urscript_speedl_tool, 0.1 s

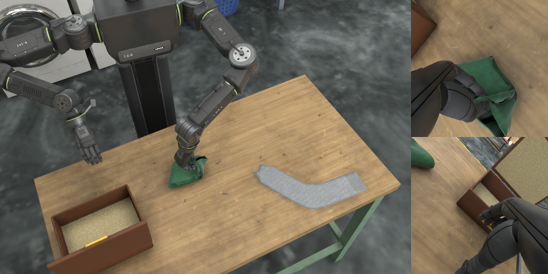R -426 1177 805, 2 100 -5, 50 -5 -87, 79, tips 12 -6 105, 18 85 105, 3 85 105, -11 86 102, -23 85 87. L -87 1237 797, 46 87 19, 80 -50 33, 0, tips 13 -35 103, 18 -46 105, 3 -46 105, -11 -41 102, -24 -43 92. Base. Camera 1309, -2 81 59, 100 3 0

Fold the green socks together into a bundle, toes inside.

speedl(in_tool([0.000, 0.000, 0.000, 0.00, 0.00, 0.00]), a=5) # right
rq_move(6) # right
set_thumb([0.000, 0.000, 0.000]) # right
set_index([0.000, 0.000, 0.000]) # right
set_middle([0.000, 0.000, 0.000]) # right
set_ring([0.000, 0.000, 0.000]) # right
set_little([0.000, 0.000, 0.000]) # right
speedl(in_tool([-0.003, -0.061, -0.018, -0.46, 0.07, 0.02]), a=5) # left
rq_move(255) # left
set_thumb([0.000, 0.000, 0.000]) # left
set_index([0.000, 0.000, 0.000]) # left
set_middle([0.000, 0.000, 0.000]) # left
set_ring([0.000, 0.000, 0.000]) # left
set_little([0.000, 0.000, 0.000]) # left
set_base([0.000, 0.000, 0.00])
